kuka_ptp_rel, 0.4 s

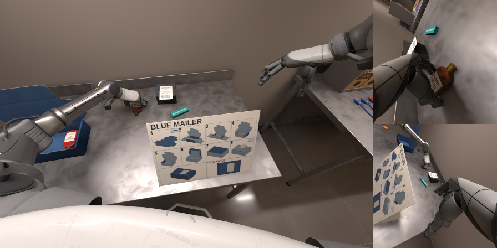R joints 49 71 -28 124 97 -73 -4, 556 -237 350, 0 0 -100, 42 91 0, 104, tips 9 -10 133, 25 113 135, 6 113 135, -11 113 131. L joints 29 55 -36 85 80 -47 -65, 679 411 21, 34 16 -93, -31 95 4, 78, tips 11 -4 134, 25 -98 135, 7 -99 136, -11 -44 71. Torso joints 789. Base. Camera 127 12 677, 57 10 -81, 17 -99 0

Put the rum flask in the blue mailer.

L: GRIP(49.9)
L: SET_thumb({thumb_x 2.9, thumb_y -13.3, thumb_z 0.0})
L: SET_index({index_x 0.5, index_y 13.3, index_z -0.2})
L: SET_middle({middle_x 0.0, middle_y 14.5, middle_z -1.0})
